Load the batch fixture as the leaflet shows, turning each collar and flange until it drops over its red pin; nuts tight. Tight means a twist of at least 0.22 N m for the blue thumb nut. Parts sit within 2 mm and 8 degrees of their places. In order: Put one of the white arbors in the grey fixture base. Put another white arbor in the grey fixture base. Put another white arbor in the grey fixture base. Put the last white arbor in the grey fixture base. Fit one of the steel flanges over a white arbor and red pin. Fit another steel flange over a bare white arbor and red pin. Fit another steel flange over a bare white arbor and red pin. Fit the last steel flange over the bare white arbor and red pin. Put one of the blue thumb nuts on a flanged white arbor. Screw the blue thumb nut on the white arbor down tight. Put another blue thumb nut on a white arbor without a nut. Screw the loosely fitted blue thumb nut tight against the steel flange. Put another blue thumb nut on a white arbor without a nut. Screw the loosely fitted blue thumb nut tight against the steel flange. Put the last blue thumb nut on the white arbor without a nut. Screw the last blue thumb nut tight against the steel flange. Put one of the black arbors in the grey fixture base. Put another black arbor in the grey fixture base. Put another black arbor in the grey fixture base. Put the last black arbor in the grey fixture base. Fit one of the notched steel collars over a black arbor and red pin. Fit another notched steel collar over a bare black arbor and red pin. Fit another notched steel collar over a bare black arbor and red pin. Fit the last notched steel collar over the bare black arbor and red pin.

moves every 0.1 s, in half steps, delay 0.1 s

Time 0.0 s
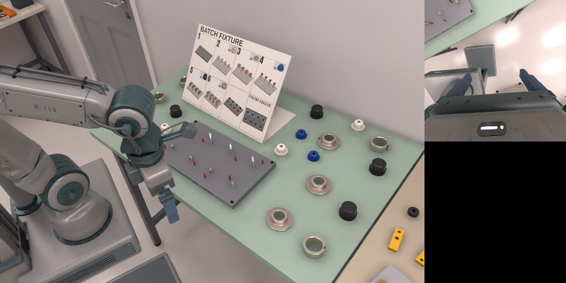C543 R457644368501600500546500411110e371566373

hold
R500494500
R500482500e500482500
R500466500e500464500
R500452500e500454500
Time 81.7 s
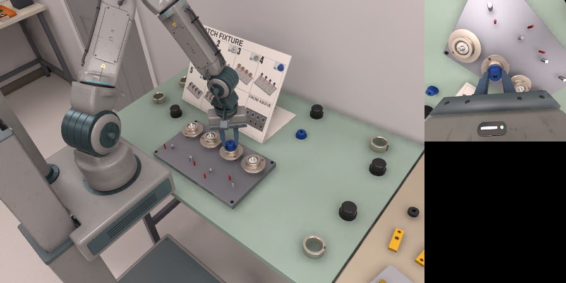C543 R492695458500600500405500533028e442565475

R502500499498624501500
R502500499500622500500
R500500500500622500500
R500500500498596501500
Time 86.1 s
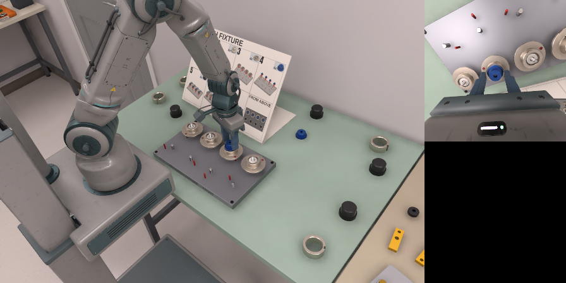C543 R493695457501600499439501579041e465560424

hold
hold
R498500501500502500460
hold
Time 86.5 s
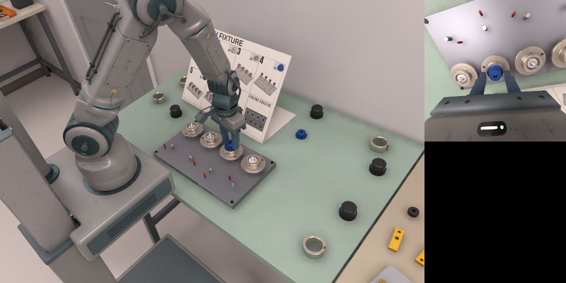C543 R493695457501600499439501579032e465560424

hold
hold
R500500500500508500500
R500500500500550500500
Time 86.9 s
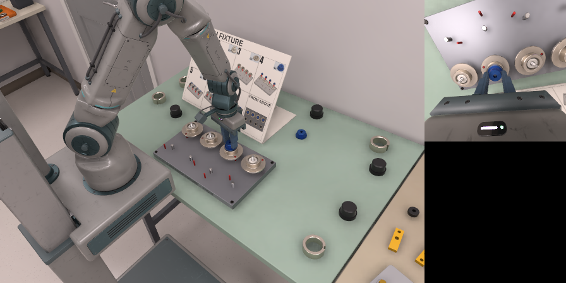C543 R493695457501600499443501582028e465560424

R500500500500596500500
R500500500500618500500
R500500500500622500500
R500500500502622499500
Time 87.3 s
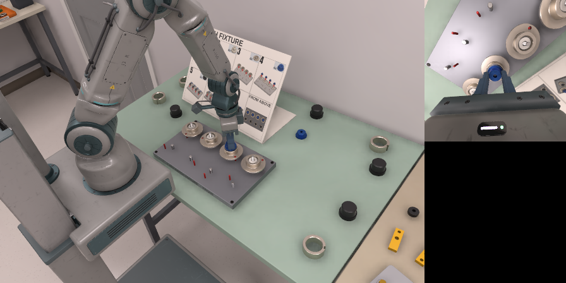C543 R493695457500600499514501599028e462558431

R501500502499622498500
R501500502499622498500
R501500502499622498500
R501500502500622500500
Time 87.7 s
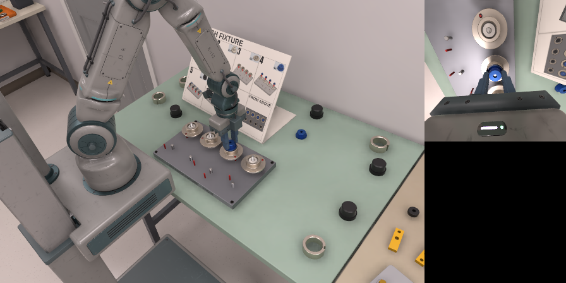C543 R493695457500600500591500542028e459557438

R501500502500622500500
R501500502499622498500e481500541
R501500504499622498500
R501500504499622498500
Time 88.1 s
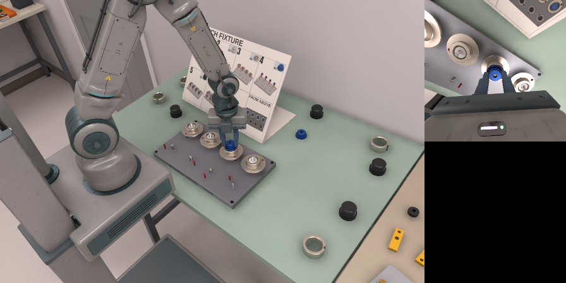C543 R492695457500600500594500466028e456557446

R503500503499622498500
R503500503499622498500
R502500501499622498500
R502500501499622498500
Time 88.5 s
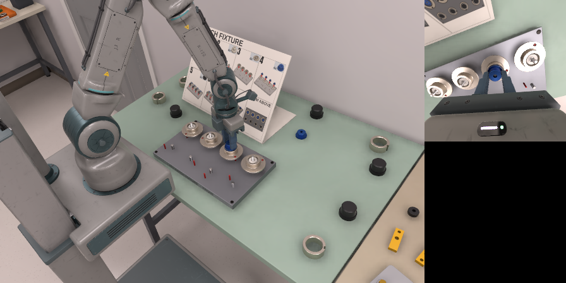C543 R492695457500600500522500402028e453558453

R502500501499622498500
R502500501498622499500e477512550
R502500501498622499500
R502500501498622499500
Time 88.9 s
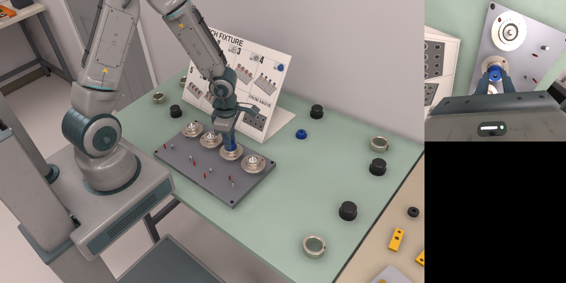C543 R492695458501600500438500422028e449560462

R502500499498622501500
R502500499500624500500
R502500499498624501500
R502500499498622501500
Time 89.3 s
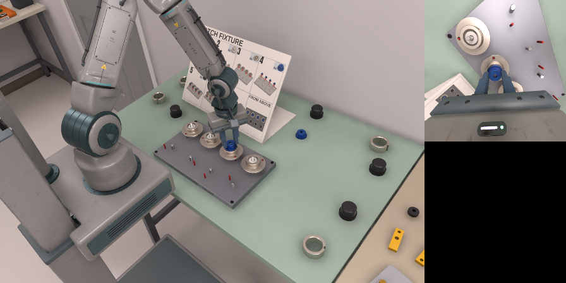C543 R492695458500600500401500489028e445563471

R502500499498622501500e476528553
R501500498500622500500
R501500498500622500500
R501500498498622501500
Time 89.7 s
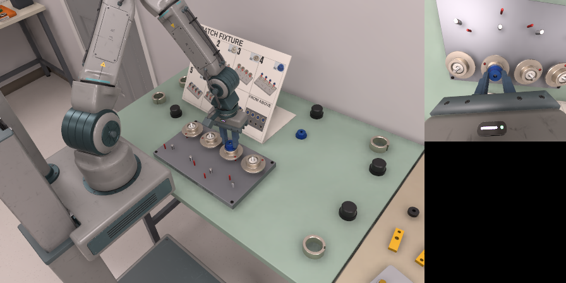C543 R493695458501600500429500570028e441569480

R499500498498614501500
R500500500498574499500
hold
R500500500500504500500
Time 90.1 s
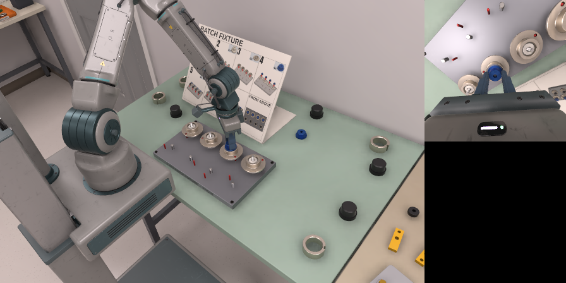C543 R493695457501600500476500597028e438573486

R500500500500500500500e498504507
Re496506507
hold
R500500500500500500513
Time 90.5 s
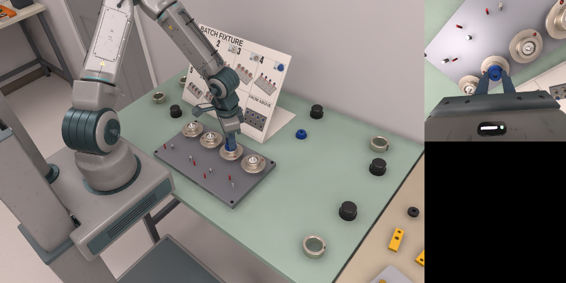C543 R493695457501600500476500597029e438574487

hold
hold
hold
R499500498500492500500
R499502498500450500500
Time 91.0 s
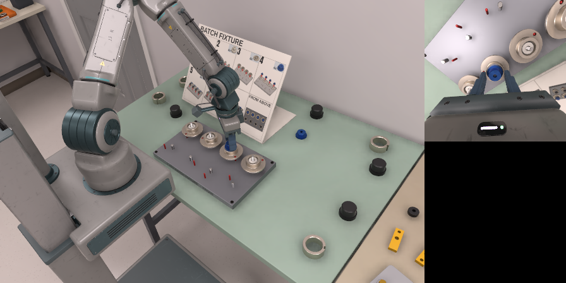C543 R493695458501600500476500597041e438574487

R500502500500406500500
R500502500500382500500
R500500500500378500500
R500500500500378500500
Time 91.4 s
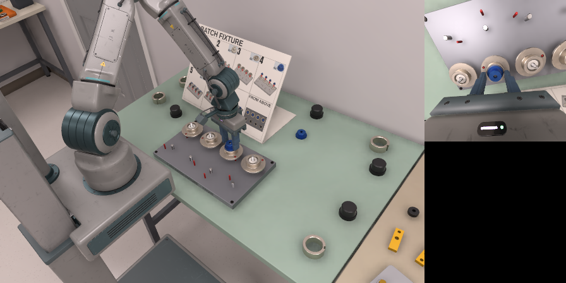C543 R493696457501600500421501561041e442568479

R500500500500378500500
R500500500500376500500
R500498500501376502500
R500498500501378502500
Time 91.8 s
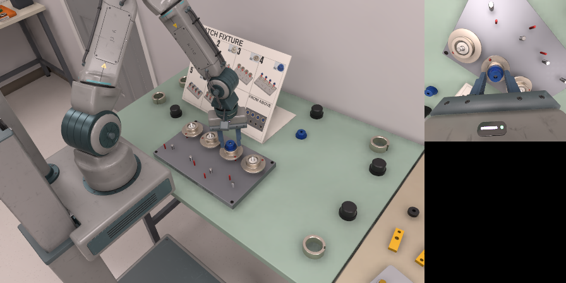C543 R493696457501600500403501476041e446563469

R500500500500378500500
R500500500500378500500
R500500500500378500500
R500500500501378502500
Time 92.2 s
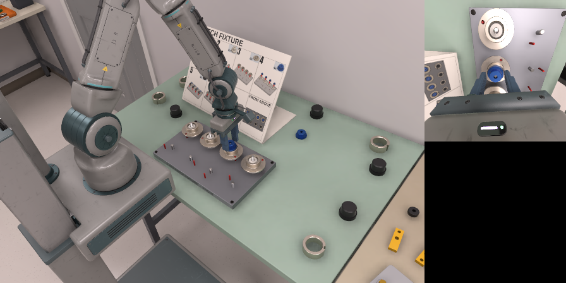C543 R493696457501600499458500409041e450560460

R500500500501378502500
R500498500500378500500
R500498500500378500500e514494469
R500500500500378500500
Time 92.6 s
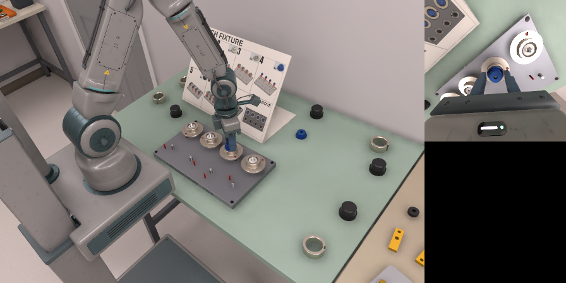C543 R492696457501600499554499416041e453558452

R500502500501378502500
R499500498501378502500
R500498500500378500500
R500500500500378500500
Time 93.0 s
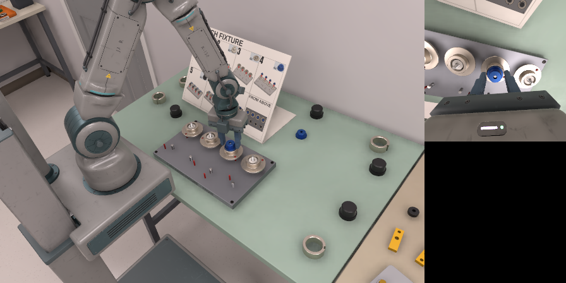C543 R493696457501600500599499490041e457557444

R500500500500378500500
R502500499501378502500
R500500500501378502500
R500500500500380500500
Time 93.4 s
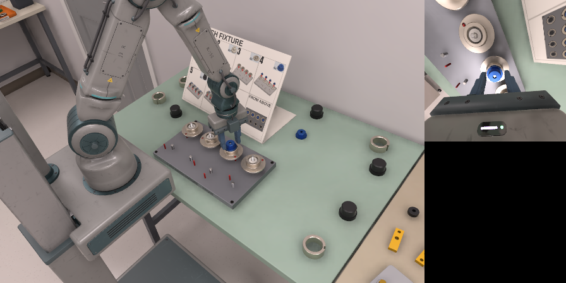C543 R493696457500600499578500563041e461558436

R500500500502380499500e512504469
R500500500500378500500
R500500500500378500500
R500500500501378502500
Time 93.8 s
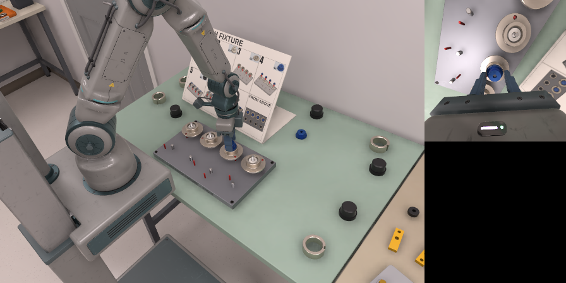C543 R493696458501600499500501600041e463559430

R499500498501386502500
R500500500500428500500
R498500501500472500500
hold
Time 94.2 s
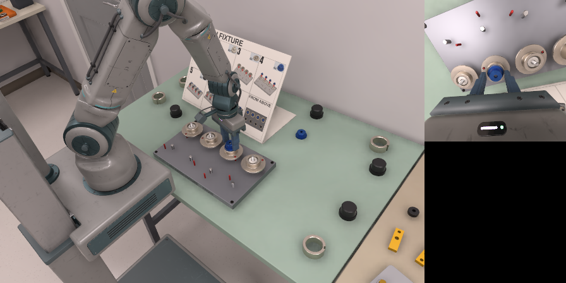C543 R493696457501600499439501579041e466560424

hold
R502500499502502499460
hold
hold
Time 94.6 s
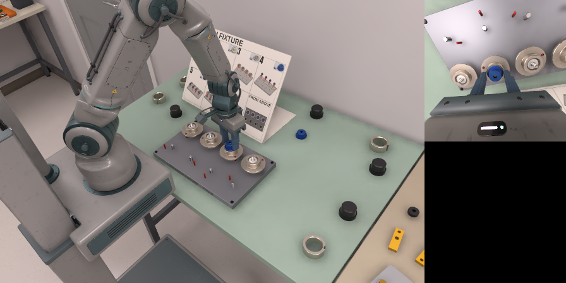C543 R493696457501600500439500579028e466560424

hold
R500500500500508500500
R500500500500548500500
R500500500500590500500
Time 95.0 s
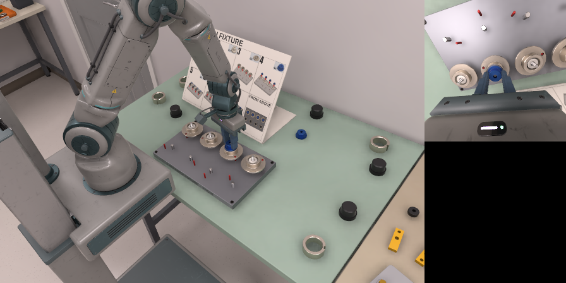C543 R493696457501600500443500582028e465560425

R500500500500610500500
R500500500500614500500
R500500500500616500500
R500500500500616500500
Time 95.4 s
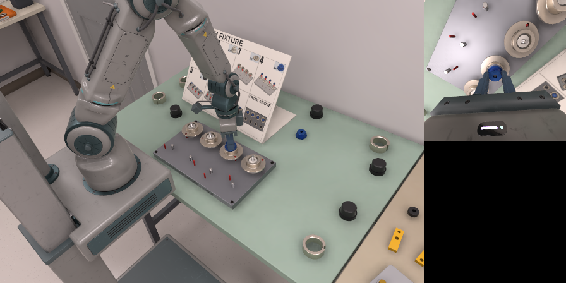C543 R493696457501600500519500598028e462558432

R501500502500614500500
R501500502500614500500
R501500502500614500500
R501500502500614500500e483498542
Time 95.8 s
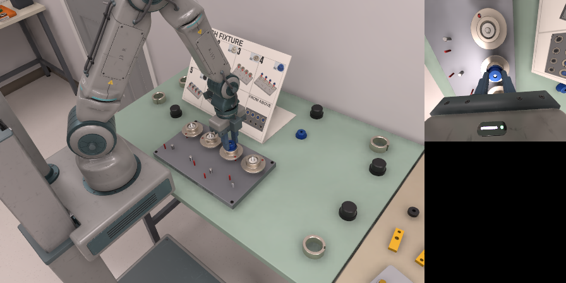C543 R493696457501600500586500551028e459558439

R501500502500616500500
R501500502498616501500
R501500502498614501500
R501500504500614500500
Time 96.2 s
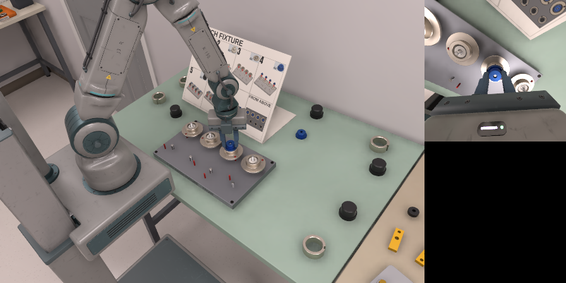C543 R492696457500600500595500470028e456558447

R503500503499614498500
R503500503499614498500
R502500501499616498500
R502500501499616498500
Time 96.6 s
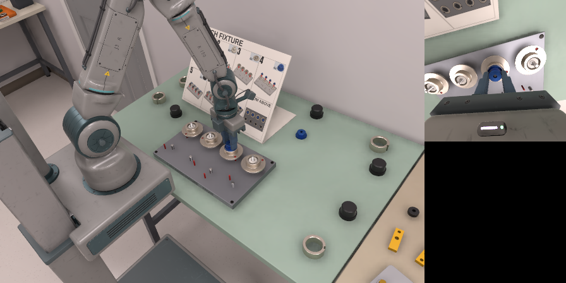C543 R492696457500600500542500409028e453558454

R502500501499614498500
R502500501498614499500
R504500501498614499500
R504500501498616501500
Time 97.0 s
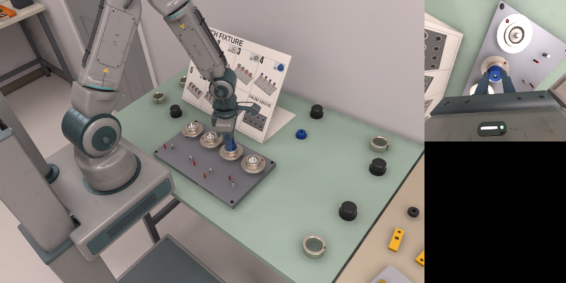C543 R492696457500600500460500408028e449560462

R504500499500616500500
R502502499498614501500
R502502499498614499500e477524550
R502504499498616501500
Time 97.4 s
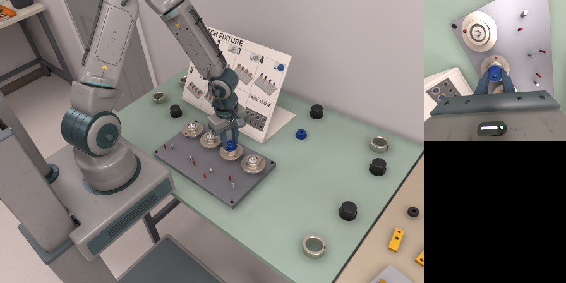C543 R492696458501600500402501478028e445564471

R502506499498616501500
R501508498500616500500
R501508498499618498500
R501510498498614501500
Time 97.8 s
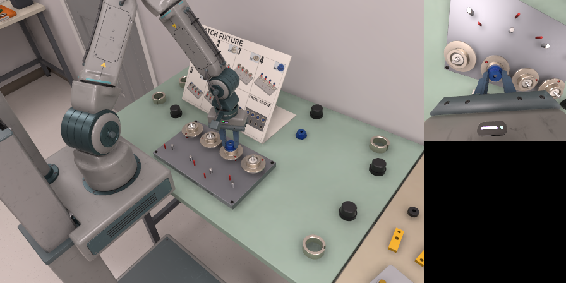C543 R492696458501600500413501549029e442568479

R502510499498598501500e488534543
R502510499500580500500e489530534
R499510498500556500500e494522523
R498508499500538500500
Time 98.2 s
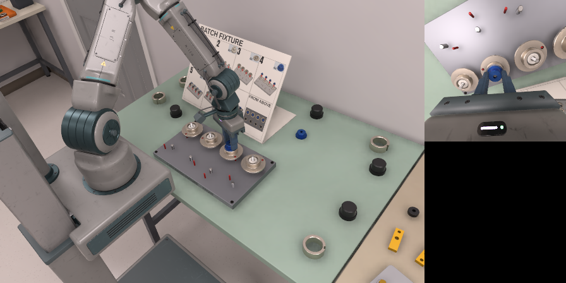C543 R493697458501600500460500592028e439574486

R498508499498526501500
R498508499499518502500
R498508499501510502500
hold
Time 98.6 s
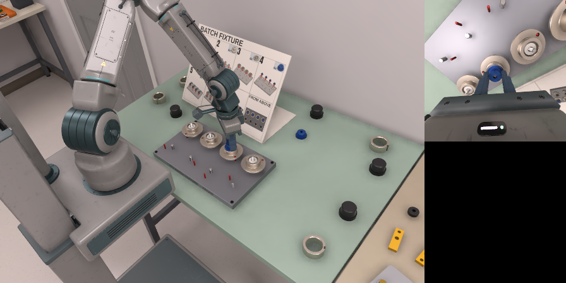C543 R493697458501600500475500597028e439575487

hold
R498506499498500501513
hold
hold
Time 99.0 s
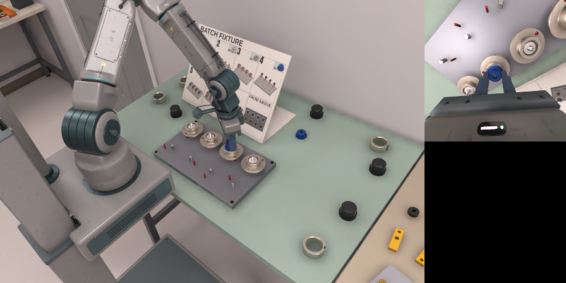C543 R493697457501600500476501597041e439575487

R498504501501500502500
R499496498
R499474498
R502450501500494500500
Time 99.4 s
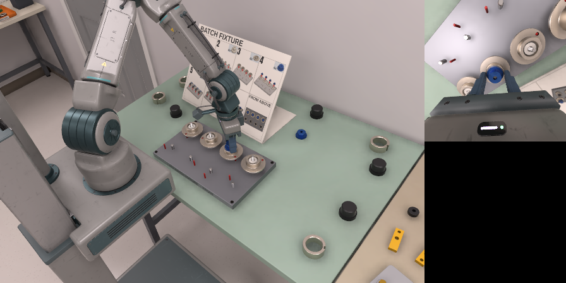C543 R493696457501600500476500597041e438574487

R518444505500474500500
R540452507500450500500
R557476508500432500500
R564494511500422500500
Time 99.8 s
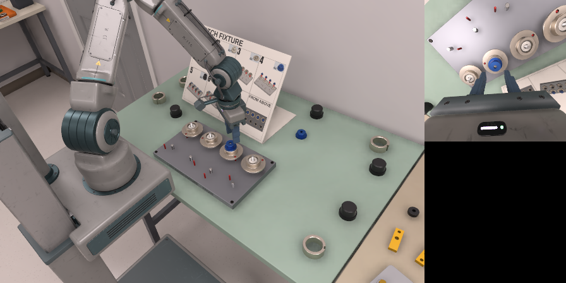C543 R498686458501600500453500588041e438569482

R566504512500420500500
R567504514500418500500
R564504512500418500500
R562504513500420500500
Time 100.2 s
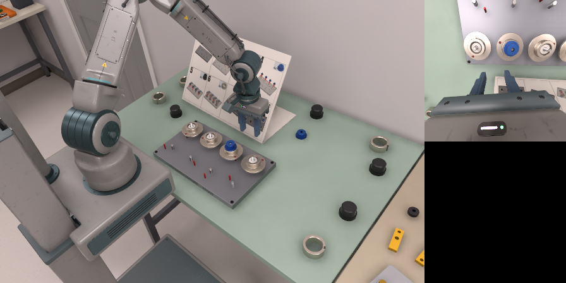C543 R514687461500600499408501540041e448571478

R561504515500420500500
R561504517502418499503e544518485
R561504517502418499500
R559504518502420499500
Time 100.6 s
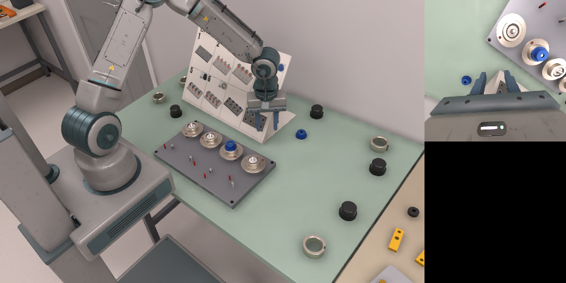C543 R527688464500600500402500482041e458575474

R558502519500420500500
R554502520500418500500
R553502524500418500500
R552502527502420499500
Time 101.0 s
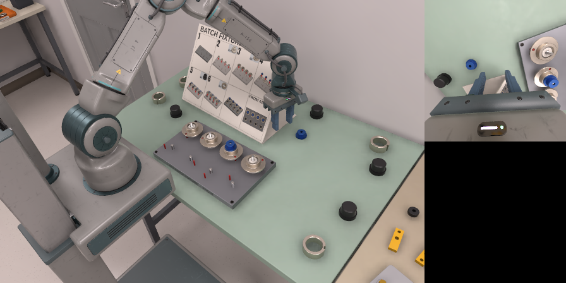C543 R537688468500600499424500435044e466579470

R548502528502420499500
R544504531502420499500
R543516531500422500500
R538530529500430500500
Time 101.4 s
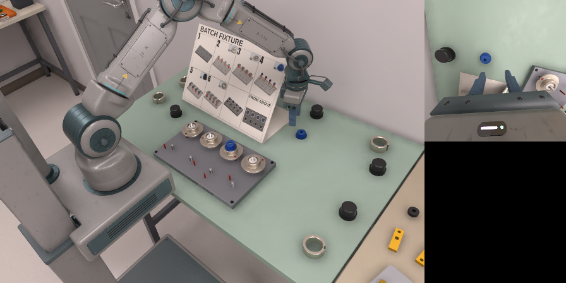C543 R547689474500600500472500404044e474584467

R526546517502452499500
R513552509502476499500
R504536501499492498500
hold
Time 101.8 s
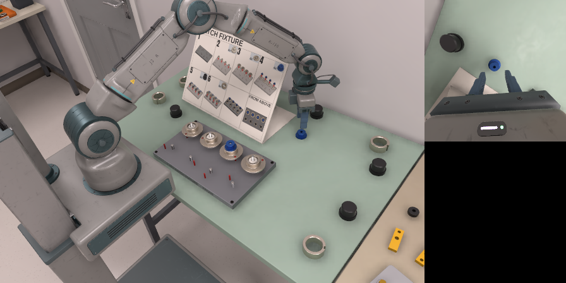C543 R552699477500600500503500400044e479591466

hold
hold
R499518502502500501500
R497536505
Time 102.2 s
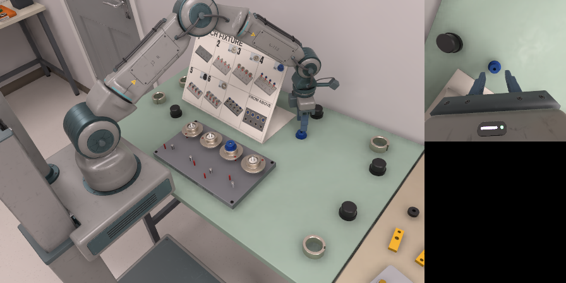C543 R552699477501600500503500400044e480592466

R499546502
R500544500
R499532498
R500516500500500500460
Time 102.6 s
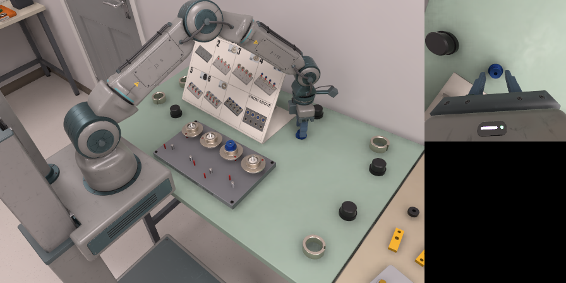C543 R552708477500600500503500400044e482597467

R500506500499500498460
R500502500500500500468
R500502500500500500500
R500498500
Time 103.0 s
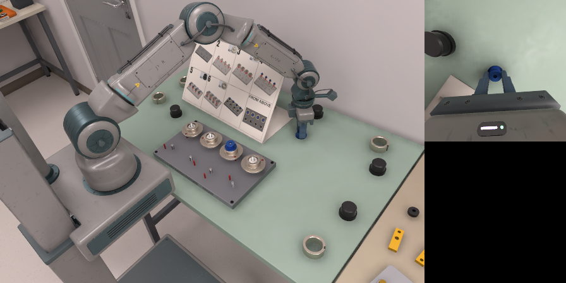C543 R552709477500600500503500400028e482597467

R500478500
R500450500e484470501
R494416495500494500500e472448496
R485400490500484500500
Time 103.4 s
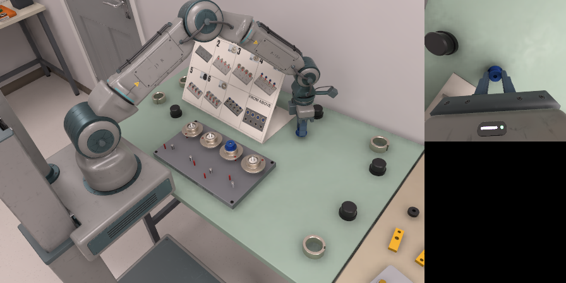C543 R551700477501600500504500400028e479591466

R462416478500462500500
R440446467500442500500
R429474465500428500500
R424488470501424502500
